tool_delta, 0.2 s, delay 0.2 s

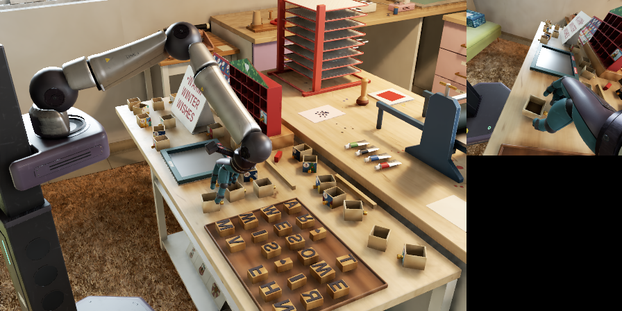R -71 736 1117, -36 93 -8, -22 0 98, 38, tips 15 11 125, 15 83 126, 6 44 74, -10 40 66, -21 39 60. Base. Camera 788, -1 49 87, 100 3 0

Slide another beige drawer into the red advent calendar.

R495499518500500500501t500500500i500500500m500500500r500500499l500500500 B500500500
